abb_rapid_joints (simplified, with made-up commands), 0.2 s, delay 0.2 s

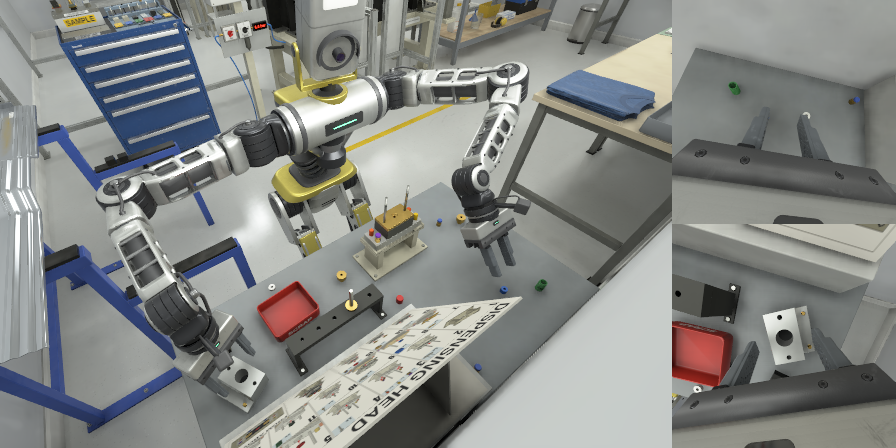R joints 100 89 -103 93 -84 73 -25, 413 -489 73, 23 13 -97, 48 -88 0, 74. L joints 106 27 -115 101 -124 61 87, 573 97 108, 67 -1 -75, -1 -100 0, 40. Torso joints 337. Base. Camera 722 -428 714, -58 36 -73, 57 82 -5
T_ROB_R: MoveAbsJ [100.1,88.5,-103.4,93.4,-83.6,73.1,-24.8], v10, fine, tool0;
T_ROB_R: g_MoveTo 74.0;
T_ROB_L: MoveAbsJ [105.8,27.4,-115.2,100.5,-123.7,60.6,87.3], v10, fine, tool0;
T_ROB_L: g_MoveTo 39.6;
Set_torso [337.3];
Set_base [0.0,0.0,0.0];

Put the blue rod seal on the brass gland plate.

T_ROB_R: MoveAbsJ [100.1,88.5,-103.5,93.4,-83.6,73.0,-24.8], v10, fine, tool0;
T_ROB_L: MoveAbsJ [98.0,29.2,-117.9,95.4,-131.8,54.1,87.8], v200, fine, tool0;
Set_torso [338.3];
